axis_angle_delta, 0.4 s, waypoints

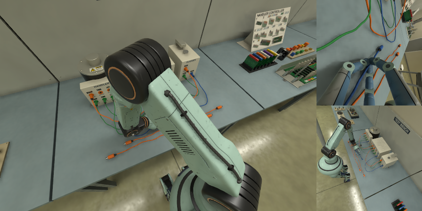R 362 17 27, 22 -79 -57, -76 -50 40, 0, tips 0 -7 147, 7 2 148, -9 6 149. Base. Head -22 55. Camera 40 183 669, 53 -22 -82, -38 -93 0

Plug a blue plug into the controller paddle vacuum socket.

position: 0.0 0.1 -0.4; rotation: 0.76 -0.11 0.64 0.2; gripper: 0.0; thumb: 0.0 0.8 -0.4; index: -1.1 -0.6 -0.7; middle: 1.4 -0.8 -0.7
base: 0.0 0.0 0.0
